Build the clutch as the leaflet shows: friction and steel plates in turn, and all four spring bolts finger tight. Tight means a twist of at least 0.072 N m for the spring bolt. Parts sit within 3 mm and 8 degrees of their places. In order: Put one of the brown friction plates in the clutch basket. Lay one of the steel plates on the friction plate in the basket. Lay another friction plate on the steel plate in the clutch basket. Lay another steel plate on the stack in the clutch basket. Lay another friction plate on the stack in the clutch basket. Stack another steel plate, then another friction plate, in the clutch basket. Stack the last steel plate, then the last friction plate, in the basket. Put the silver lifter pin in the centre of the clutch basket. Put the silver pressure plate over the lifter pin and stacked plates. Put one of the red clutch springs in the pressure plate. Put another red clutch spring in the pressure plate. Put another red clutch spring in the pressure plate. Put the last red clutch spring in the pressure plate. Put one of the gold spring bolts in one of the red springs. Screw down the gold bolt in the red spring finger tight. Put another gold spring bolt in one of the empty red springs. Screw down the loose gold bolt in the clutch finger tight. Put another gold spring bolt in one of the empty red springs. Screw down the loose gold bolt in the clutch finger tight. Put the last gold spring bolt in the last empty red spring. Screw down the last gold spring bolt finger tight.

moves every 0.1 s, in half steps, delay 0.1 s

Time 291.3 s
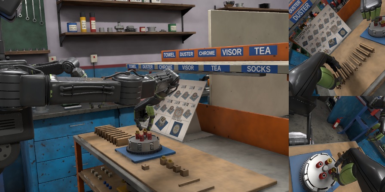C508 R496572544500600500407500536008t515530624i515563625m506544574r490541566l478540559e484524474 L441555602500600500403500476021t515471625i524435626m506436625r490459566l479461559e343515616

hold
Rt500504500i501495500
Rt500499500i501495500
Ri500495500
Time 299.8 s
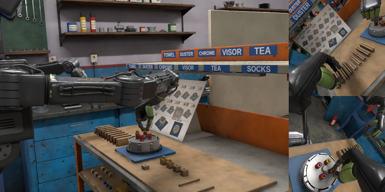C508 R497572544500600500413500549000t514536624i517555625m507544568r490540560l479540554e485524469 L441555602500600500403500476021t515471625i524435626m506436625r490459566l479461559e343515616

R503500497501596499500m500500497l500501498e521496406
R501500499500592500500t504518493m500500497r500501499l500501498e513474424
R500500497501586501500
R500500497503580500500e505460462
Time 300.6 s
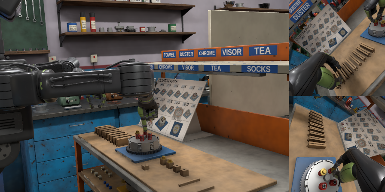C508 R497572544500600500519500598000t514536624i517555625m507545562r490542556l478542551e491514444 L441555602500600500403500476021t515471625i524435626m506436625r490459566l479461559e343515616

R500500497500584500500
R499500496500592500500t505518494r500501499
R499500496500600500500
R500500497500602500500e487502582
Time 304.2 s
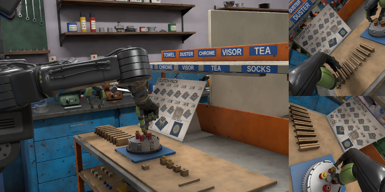C508 R497572543500600499526500597008t515530625i515563626m506543574r490541566l478539559e490508445 L441555602500600500403500476021t515471625i524435626m506436625r490459566l479461559e343514616

R499498499500430500500e504564507
R499498499500428500500e500584520
R500500497500424500500
R499500496500414500500
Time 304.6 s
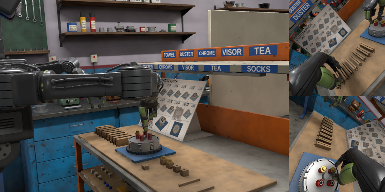C508 R497572544500600500480500598008t515530625i515563626m507543574r490541566l478539559e490519447 L441555602500600500403500476021t515471625i524435626m506436625r490459566l479461559e343514616

R496498498500406500500
R496500498500402500500
R497500497501404499500
R497500497500432500500
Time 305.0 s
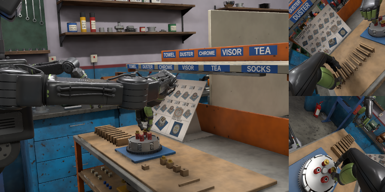C508 R497572544500600500417500555008t515530625i515563626m507543574r490541566l478539559e485524470 L441555602500600500403500476021t515471625i524435626m506436625r490459566l479461559e343514616

R497496497499472499500
R500496494
hold
hold
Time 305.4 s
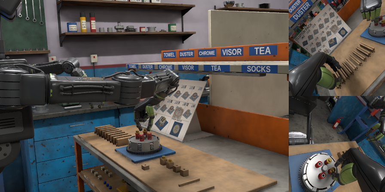C508 R496572544500600500407500536008t515530625i515563626m507543574r490541566l478539559e483524474 L441555602500600500403500476021t515471625i524435626m506436625r490459566l479461559e343514616

R499498499500500500500
Rt500506500i501494500
hold
R499498496t500506500i501494500
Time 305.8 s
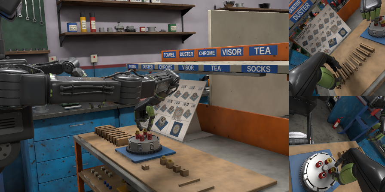C508 R496572544500600500407500536006t515531625i516562626m506543574r490541566l478539559e483524475 L441555602500600500403500476021t515471625i524435626m506436625r490459566l479461559e343514616

Rt500501500i500494500
Rt500500499i500494499
Rt501507498i501494498
R500500497500508500500t501515496i502489496m500500497r500500498l501500498
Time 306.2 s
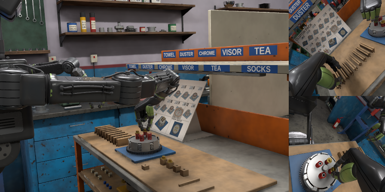C508 R496572544500600500407500536002t515533625i516557626m506543574r490541566l478539559e483524475 L441555602500600500403500476021t515471625i524435626m506436625r490459566l479461559e343514616

R500500497500536500500t502521493i503484493r500500497
R502500496500566500500i503483493m500500497r500500497l501500497e529506420
R502500496500586500500m500500497r500500497
R502500496500596500500m500500497r500500497l501500497
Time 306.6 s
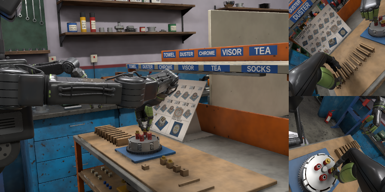C508 R497572544500600500420500559000t515536624i517556626m507544571r490541563l479539557e487524465 L441555602500600500403500476021t515471625i524435626m506436625r490459566l479461559e343514616

R500500497501594499500m500500497r500500497e515482417
R500500497501588499500e510462441
R499500496500580500500t504518494m500500497r500501497l500500498
R499500496500574500500
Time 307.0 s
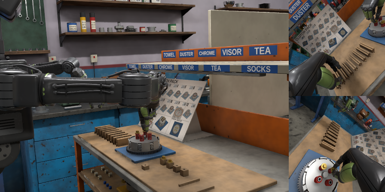C508 R497572544500600500477500597000t514536624i518555626m507544568r490540560l480539554e490520447 L441555602500600500403500476021t515471625i524435626m506436625r490459566l479461559e343514616

R499502496500570500500m500500497r500501497l500501498
R499502496500572500500e500494500
R499500496500578500500
R499500496500584500500t505518494m500501499r499501499l500501499
